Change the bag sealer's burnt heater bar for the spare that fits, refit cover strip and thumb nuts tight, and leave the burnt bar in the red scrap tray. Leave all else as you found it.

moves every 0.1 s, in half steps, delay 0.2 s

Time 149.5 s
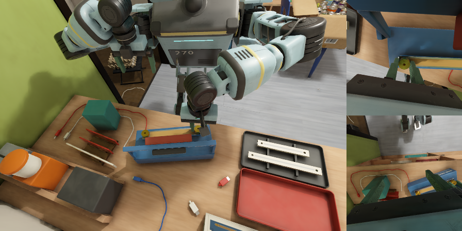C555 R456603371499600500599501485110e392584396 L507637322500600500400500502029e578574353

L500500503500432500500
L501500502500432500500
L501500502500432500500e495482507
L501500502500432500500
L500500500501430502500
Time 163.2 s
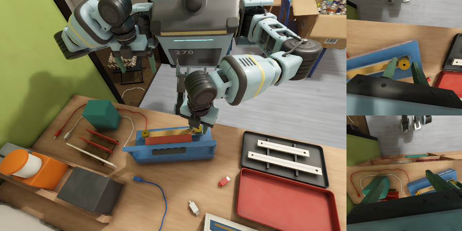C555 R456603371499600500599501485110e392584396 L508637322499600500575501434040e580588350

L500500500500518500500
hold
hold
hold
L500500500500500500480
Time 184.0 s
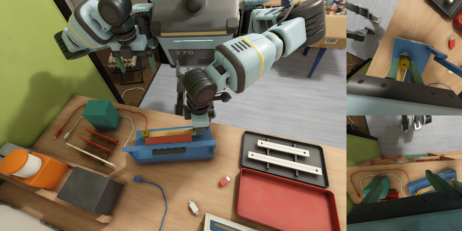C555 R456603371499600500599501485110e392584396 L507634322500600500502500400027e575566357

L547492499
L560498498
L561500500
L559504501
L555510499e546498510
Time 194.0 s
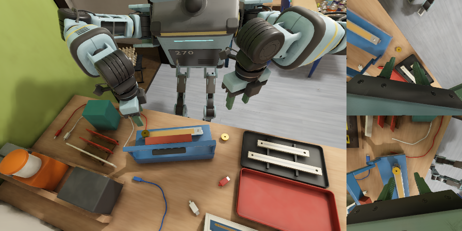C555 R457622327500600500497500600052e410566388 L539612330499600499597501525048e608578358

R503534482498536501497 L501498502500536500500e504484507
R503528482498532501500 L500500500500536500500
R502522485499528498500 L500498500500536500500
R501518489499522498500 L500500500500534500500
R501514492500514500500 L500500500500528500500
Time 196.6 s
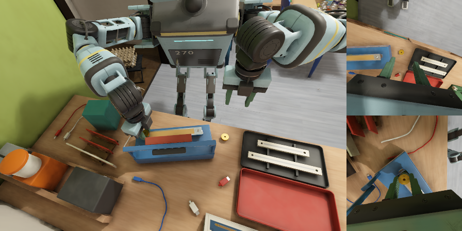C555 R458637321500600500536500593027e414572383 L539611330499600500597501477048e607576359

hold
R500500500500482500490
R500500500500462500500
R500500500500444500500
R500500500500428500500e497504500
R499500498499420498500
R499500498499420498500
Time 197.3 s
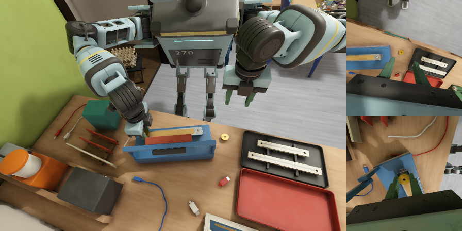C555 R458637321500600500496500600027e413573383 L539611330499600500597501476048e607576359

R499500498500420500500
R499500498500420500500
R499500498500420500500
R499500498500420500500
R499500498500422500500
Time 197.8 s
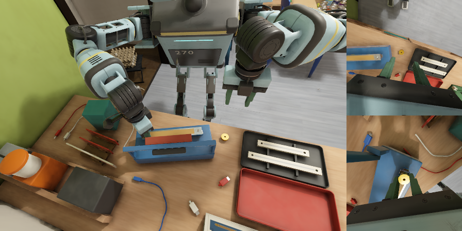C555 R458637321500600500428500569027e411577382 L539611330499600500597501476048e607576359

R499500498500422500500e497506500
R500500497500420500500
R500500497500420500500
R500500497500420500500
R500498497500420500500
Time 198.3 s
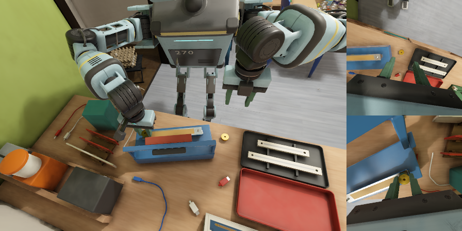C555 R457637321500600500400500493027e410579382 L539611330499600500597501476048e607576359

R502498499500420500500e498502501
R503498497500420500500
R503498497500420500500
R503498497500420500500
R503498497500420500500
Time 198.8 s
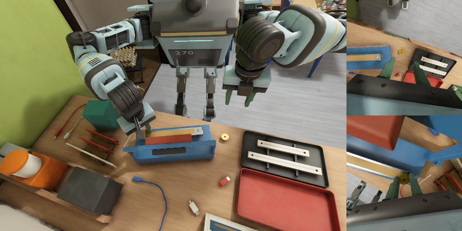C555 R457637321500600501433500426027e410582382 L539611330499600500597501476048e607576359

R503498497500420500500
R503498497500420500500
R504498499500420500500e502502499
R504498499500420500500
R504498499502420499500
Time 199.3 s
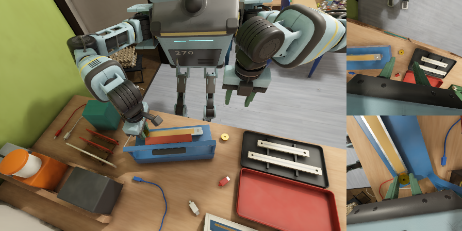C555 R457637321500600501495501400027e409584381 L539611330499600500597501477048e607576359

R504498499502420499500
R503498500500420500500
R503498500500420500500
R503498500500420500500e502500499
R504498502500420500500
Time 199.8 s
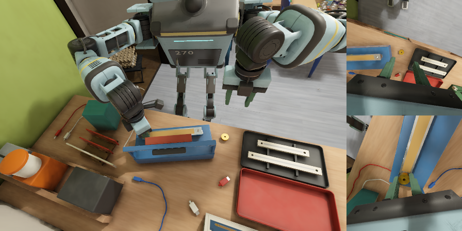C555 R457637321499600500565501424027e409586381 L539611330499600500597501477048e607576359

R503498503500420500500
R503498503500418500500
R503498503500418500500
R503498503500420500500
R501498502500424500500
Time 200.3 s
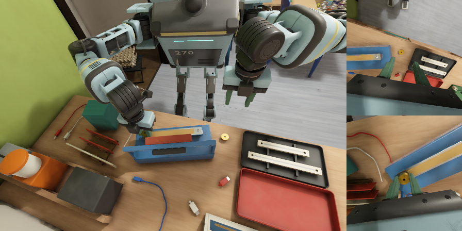C555 R458637321499600500600501491027e409588381 L539612330499600500597501477048e608576359

R501498502500436500500e502500499
R501498502500454500500
R501498502500476500500
hold
hold
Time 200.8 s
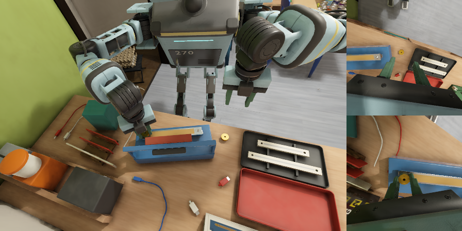C555 R458637321500600499591501540027e409588380 L539611330499600500597501477048e607576359

R501498502500500500515
R501498502500500500513
hold
hold
R500502500501504502500
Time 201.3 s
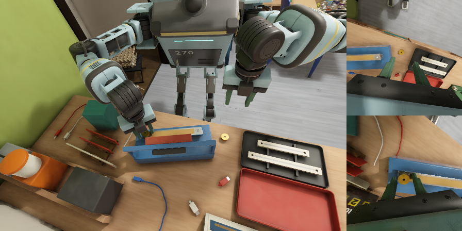C555 R458637321500600499591501541040e409588380 L539611330499600500597501477048e608576359

R500502500501522502500
R500500500500544500500
R500498500499572498500
R500498500500594500500e501490502
R500500500500602500500
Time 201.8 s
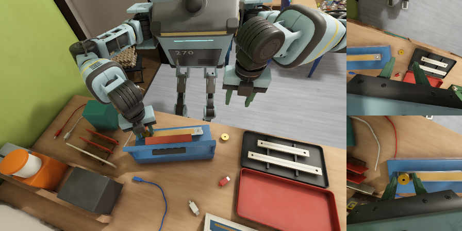C555 R458637321499600500600501499040e409588380 L539611330499600500597501476048e607576359

R499500498500602500500
R497502500500602500500e501488502
R500500500500602500500
R501498502500602500500
R500498500500604500500
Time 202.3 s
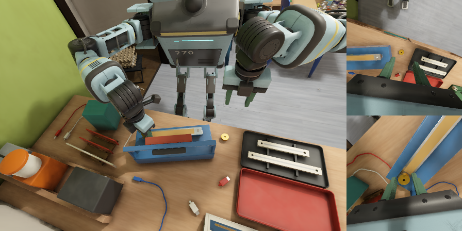C555 R458637321499600501563501423040e409585381 L539612330499600500597501476048e607576359

R500500500500604500500
R500500500500602500500
R500500500500602500500e501484504
R500500500500602500500
R500500500500602500500
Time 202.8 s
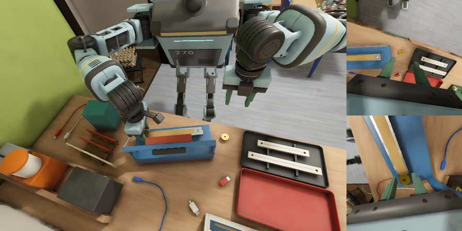C555 R458637321500600501471501404040e410583381 L539611330499600500597501477048e607576359

R500500500500604500500
R500500500498604501500
R500500500498602501500
R500500500500602500500e504486502
R500500500500604500500
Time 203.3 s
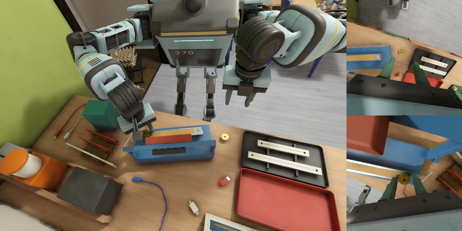C555 R458637321500600500402500481040e410581382 L539611330499600500597501476048e607576359

R500498500500602500500
R500500500500602500500
R500500500500602500500e504484505
R500500500500604500500
R500500500500604500500
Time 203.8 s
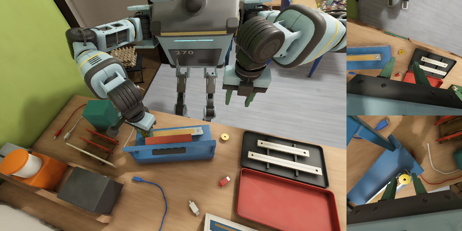C555 R458637321501600500429501571040e411577382 L539612330499600500597501477048e608576359

R500500500500602500500
R500500500500602500500e507480505
R500500500500598500500
R500498500500580500500
R500500500500558500500
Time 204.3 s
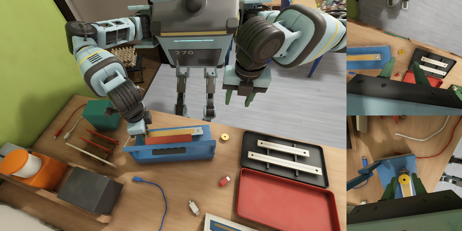C555 R458637321500600499509501600040e413572383 L539611330499600500597501477048e608576359

R500500500500532500500
R500500500
hold
R500500500500500500480
hold
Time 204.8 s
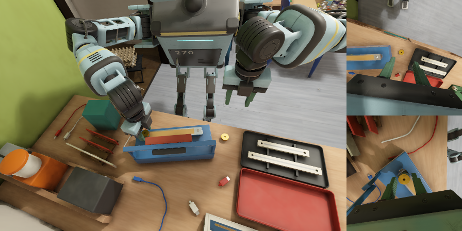C555 R458637321500600499536501593040e413571383 L539611330499600500597501476048e607576359

hold
hold
R500500500500496500500
R500500500500478500500
R500500500500454500490
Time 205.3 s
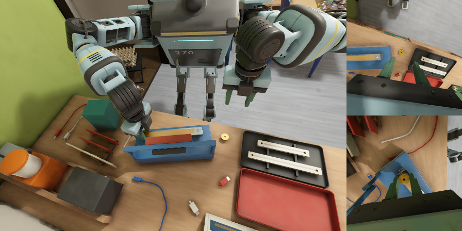C555 R458637321500600499535501594027e413571383 L539611330499600500597501477048e607576359

R500500500500428500500
R500500500500408500500
R500500500500398500500
R500500500500396500500e496510498
R500500500500398500500
